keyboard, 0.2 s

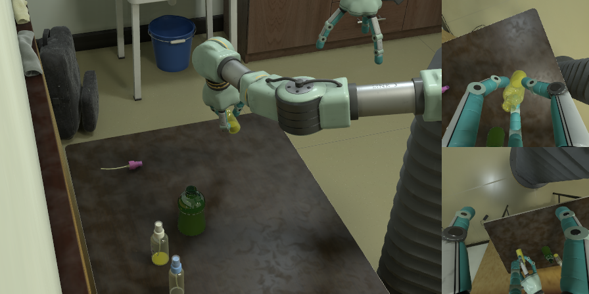R 330 796 1402, 0 100 0, -46 0 -89, 142, tips 0 -82 147, 71 41 147, -71 41 147. L 34 979 1354, 15 92 36, 89 -29 36, 28, tips 0 20 146, 18 -9 146, -22 -13 146. Camera 1146, 1 62 78, 100 -2 0

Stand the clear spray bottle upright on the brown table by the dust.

L> d7 f13 w4 k2 e7 j4 x15
